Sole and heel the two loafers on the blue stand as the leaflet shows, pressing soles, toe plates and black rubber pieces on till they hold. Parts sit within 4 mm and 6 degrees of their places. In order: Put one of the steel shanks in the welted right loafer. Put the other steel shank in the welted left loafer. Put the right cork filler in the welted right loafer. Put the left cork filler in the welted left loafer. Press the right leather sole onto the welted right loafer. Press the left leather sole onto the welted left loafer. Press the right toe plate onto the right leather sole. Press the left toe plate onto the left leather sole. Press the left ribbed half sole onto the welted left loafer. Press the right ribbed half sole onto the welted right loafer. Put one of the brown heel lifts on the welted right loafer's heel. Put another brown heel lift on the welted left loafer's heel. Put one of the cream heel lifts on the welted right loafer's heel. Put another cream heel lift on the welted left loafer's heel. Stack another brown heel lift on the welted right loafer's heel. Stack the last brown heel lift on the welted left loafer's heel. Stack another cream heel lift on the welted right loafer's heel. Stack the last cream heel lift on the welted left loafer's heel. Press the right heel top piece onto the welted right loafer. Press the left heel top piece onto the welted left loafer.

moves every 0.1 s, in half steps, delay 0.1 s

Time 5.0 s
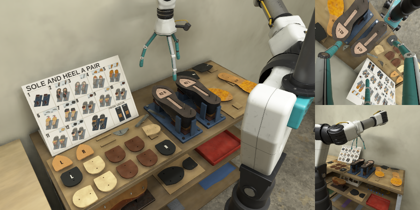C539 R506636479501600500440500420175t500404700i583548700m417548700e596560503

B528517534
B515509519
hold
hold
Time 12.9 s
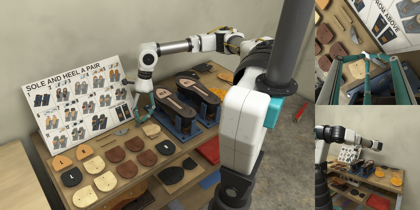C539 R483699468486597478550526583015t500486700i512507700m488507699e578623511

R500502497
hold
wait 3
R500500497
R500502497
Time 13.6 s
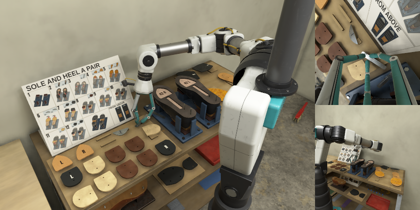C539 R483699468486597478550526583015t500486700i512507700m488507699e578623510

R499504496
R499504496
R501504494
hold
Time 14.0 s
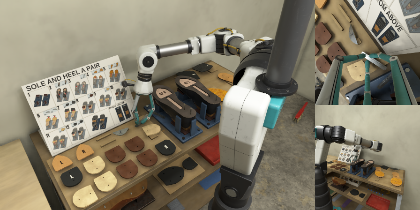C539 R483700468486597478550526583015t500486700i512507700m488507699e578623510

R500502497
R499502496
R499504496
R499504496
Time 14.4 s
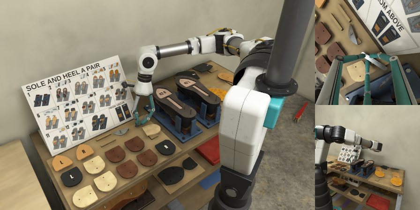C539 R483701468486597478550526583015t500486700i512507700m488507699e578624510

hold
hold
hold
Rt500503500m500501500
Rt500506500
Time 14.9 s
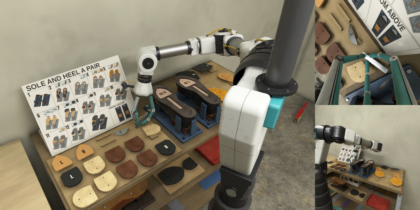C539 R483702468486597478550526583016t500486700i512507700m487507699e577624510

hold
Rt500506500
Rt500506500
Rt500502499i498499499
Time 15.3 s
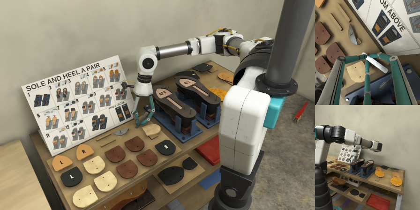C539 R483702468486597478550526583013t500492700i512507700m487507699e577624510

R502500499t500505498i493496498m506496498
Rt500507496i489494496m510494496
Ri491496497m509495497
Rt500506498i492497497m508497498
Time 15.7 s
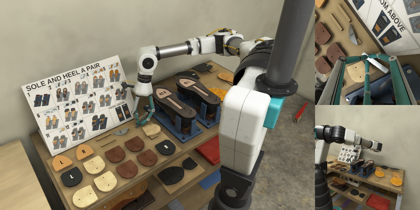C539 R483702468486597478550526583004t500496699i509504698m489504698e577624510

Ri491496497m508498498
hold
hold
R504478502
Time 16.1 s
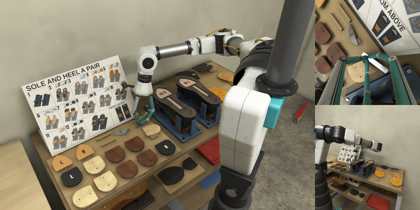C539 R483702468486597478550526583002t500498698i509504699m490503698e578624510

R505452504502500499500
R506416501506500495500t500503499i493497497m506498498
R506392495511500491500t500501500i494498498m505499499
R509376488517500489500
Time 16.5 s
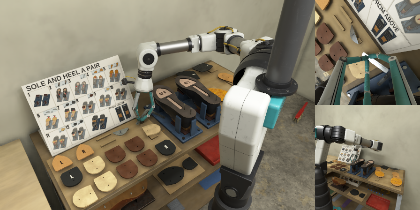C539 R484695469487597479550524583002t500498698i509504699m490504698e578621511

R513370485520500487500
R524374479522500486500t500502499
R529386475522500486500t500503499i493497498m506498498
R530402474519500488500i492496497m507497497
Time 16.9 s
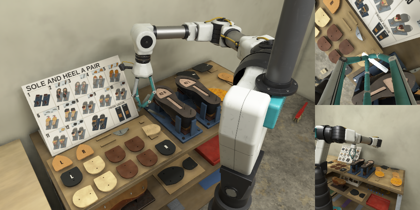C539 R487672467494599492552510585002t500498698i509504699m490504699e569610512

R527416476514500492500t500504499i491496497m508497497
R522432483508500494500t500502499i495498498m505499498e487462500
R516448488506500495500
R509466493
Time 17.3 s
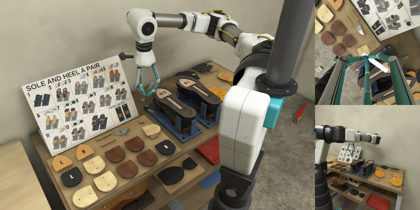C539 R492658464499600499552501585002t500498698i509504699m490504699e565603512

R505482494
hold
hold
hold
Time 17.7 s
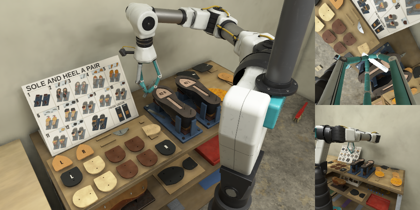C539 R493655464500600501552499585002t500498698i509504699m490504699e564602511

B500499500
B496491500
B491477500
B486464500
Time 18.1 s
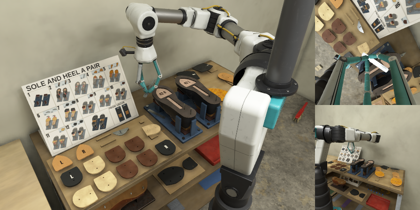C539 R495655465501600501552499585002t500498698i509504699m490504699e569602514

B485459499
B486465499
B492480500
hold
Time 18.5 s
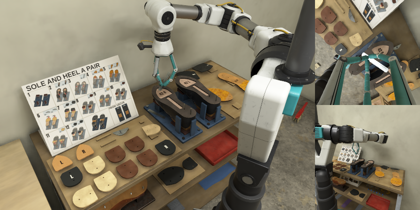C539 R511655479499600500552501585002t500498698i509504699m490504699e582602524

hold
hold
hold
hold
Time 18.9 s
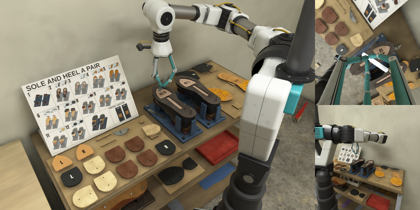C539 R507655473500600501552499585002t500498698i509504699m490504699e578601522

R507500509
hold
hold
hold
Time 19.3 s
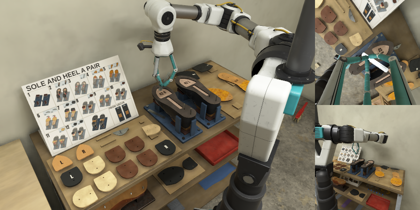C539 R509655476500600501552500585002t500498698i509504699m490505699e581602523

hold
R506506495505524504500
R513514497512546509500
R518518496514564512500
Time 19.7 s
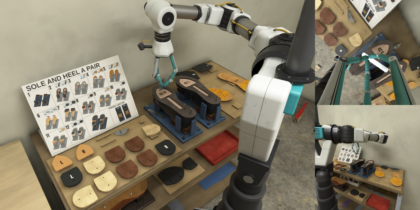C539 R509656476498600503562498579002t500498698i509504699m490505699e581602523

R515518496514568515500
R513516497512570516500i494497497m505498498
R513516497514570517500t500503499i493497497m506497498
R513514497512570519500i492496497m508497497
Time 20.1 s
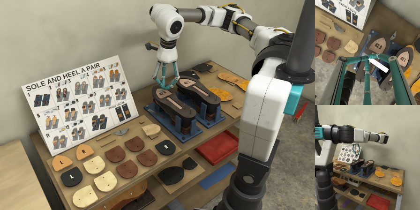C539 R511659477492599513588500547002t500498698i509504698m490504699e582603524

R514514495512568521500t500504499i491496497
R512514496508568524500
R514514495508566524500
R512514496507566525500e507494502
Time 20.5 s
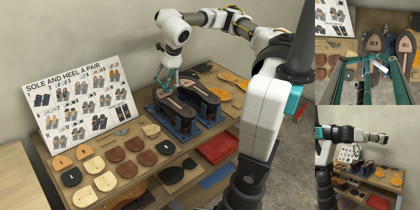C539 R513662477487597522599510513002t500499698i509505699m490504699e583604523

R512514496507566528500e503484500
R512514496506566531500e504490502
R514514495505566532500e501492502
R512516496503564533500e501494502
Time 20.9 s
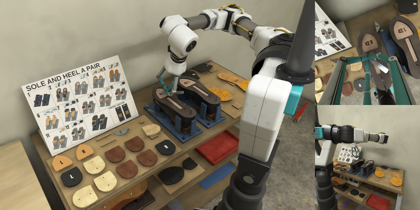C539 R515665477482593532593527475002t500499698i509505699m490504699e582603523

R512516496501564534500e497484500
R514520495501562537500e494484499
R515520496500560536500e490476497
R516526498499546528500e499492498
